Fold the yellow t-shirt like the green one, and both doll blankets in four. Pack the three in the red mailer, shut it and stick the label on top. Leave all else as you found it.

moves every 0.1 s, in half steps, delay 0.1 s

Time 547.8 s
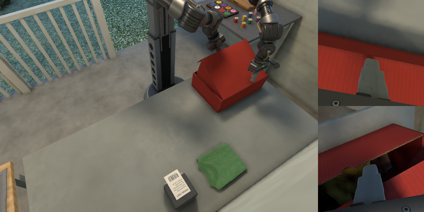C555 R587710494544590496580463547000e527618449 L624712436499599483415491449000e622617503

L480466564e572472553
L475480569e559486550
L474494566e546498547
L473502562e536502541
L477508551
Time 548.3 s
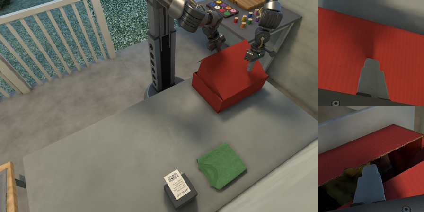C555 R587710494544590496580463547000e527618449 L619705451499599483415490449000e638612516

L482508539
L488510527
hold
hold
hold
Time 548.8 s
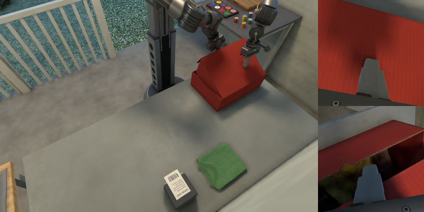C555 R587710494544590496580463547000e527618449 L616704458499598482415490449000e642612521

hold
R503496497 L496514507
R503494497 L496516509
R502492500 L494518510
R502490500 L494522512
R503490497 L493524514
R506490492 L493526514
L491528516
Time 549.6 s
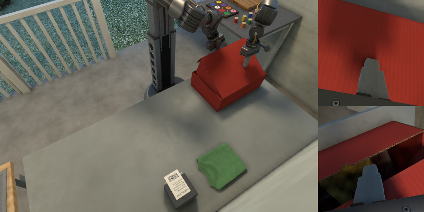C555 R586710495544590497580463547000e527618449 L616704458499598481415489449000e642612522

R502500500500500500500 L502500500500500500500
L500502500504500501500
hold
R500500498
hold
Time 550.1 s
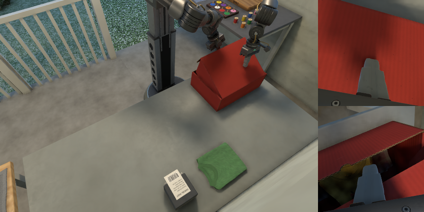C555 R586710495544590497580463547000e527618449 L616704458499598482415490448000e642612521

hold
hold
R497498505 L500502500502502501500
R493494512
R487488522
R484484526 L500500500
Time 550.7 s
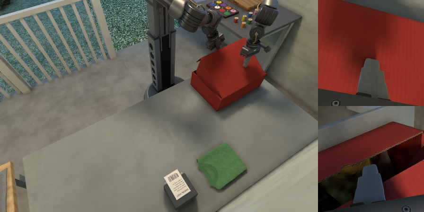C555 R586709496544590497580463547000e527618449 L616704458498599483415490449000e642612521

R483482531
R483478531 L500500500
R484474526
R487470522
R493466512
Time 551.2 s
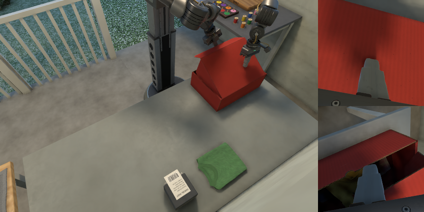C555 R581704503544590497580463547000e529616452 L616704458498599483415490449000e642612521

R497462505
R499460502
R500462500e508466500
R506466490e503466495
R513472478
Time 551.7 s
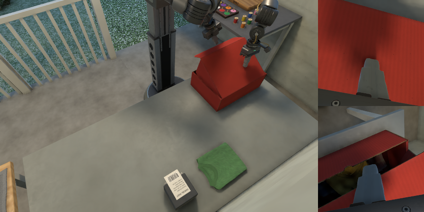C555 R580695505544590497580463547000e532610452 L616704458498599483415490449000e642612521

R517484469
R519494469
R516504472
R512508481
R504506491
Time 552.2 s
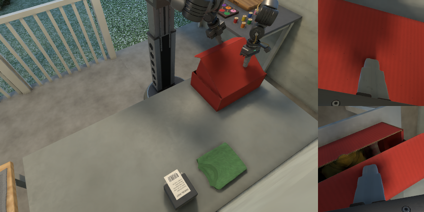C555 R584691498544590497580463547000e530606448 L616704458498599483415490449000e642612521

hold
hold
R501502498
R501506498 L498502500
R501508496 L499504502
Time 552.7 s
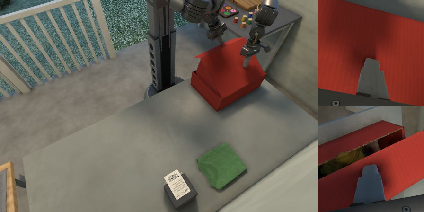C555 R585692497544590497580463547000e529606448 L616704458498599483415490449000e642612521

R503512495
R503512495 L499506502
R503512495
R503512495
R503514495 L499506502
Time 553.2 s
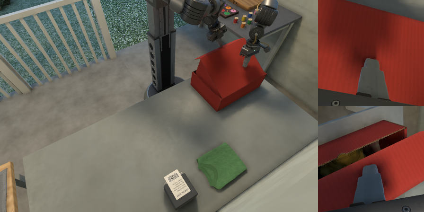C555 R585695496544590497580463547000e528609448 L616705458499599483415490449000e642612521

R501514496
R501512496 L499506502
R503512495
R503512495 L499506502
R503514495
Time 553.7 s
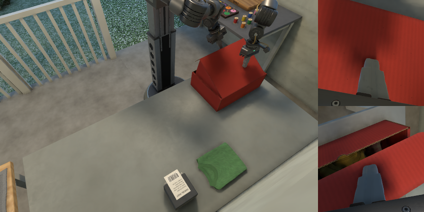C555 R586698496544590497580463547000e528611447 L616705459498599483415490449000e642613521

R503512495 L499506502
R503512495
R503512493 L499504502
R503514493 L499506502
R504512493
